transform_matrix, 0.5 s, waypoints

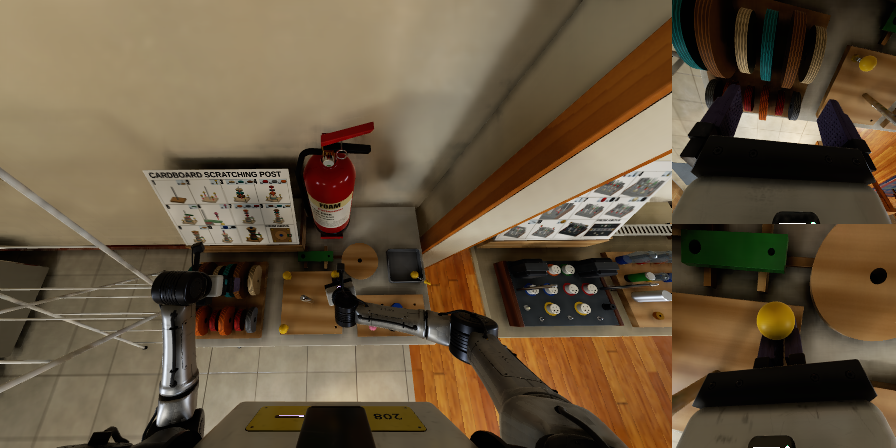R 323 -2 18, 60 17 -78, 28 -96 0, 7. L 288 347 190, 14 1 -99, 1 -100 0, 94. Base. Head 0 69. Camera 216 0 873, 36 0 -93, 0 -100 0
right matrix: 0.750 0.276 0.601 0.323 0.216 -0.961 0.172 -0.002 0.625 0.001 -0.780 0.018; gripper: 0.007
left matrix: 0.990 0.014 0.139 0.288 0.013 -1.000 0.007 0.347 0.140 -0.005 -0.990 0.190; gripper: 0.094
base: 0.000 0.000 0.000
head: 0.001 1.201

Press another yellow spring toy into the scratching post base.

right matrix: 0.750 0.276 0.601 0.322 0.216 -0.961 0.172 -0.002 0.625 0.001 -0.780 0.017; gripper: 0.043
left matrix: 0.990 0.014 0.139 0.287 0.013 -1.000 0.007 0.347 0.139 -0.005 -0.990 0.189
